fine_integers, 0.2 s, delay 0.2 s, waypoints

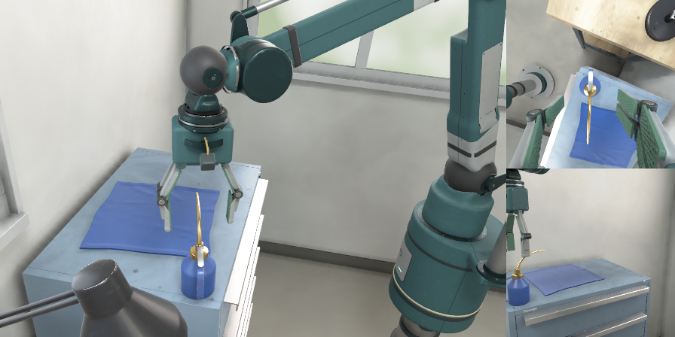R 724 488 202, 0 0 -100, 94 34 0, 115. Camera 550 1191 718, 9 -87 -48, -98 -15 9
72435,48819,20249,17999,25724,-3,11533

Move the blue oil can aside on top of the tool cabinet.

72438,48627,15571,17493,26099,-37,11472
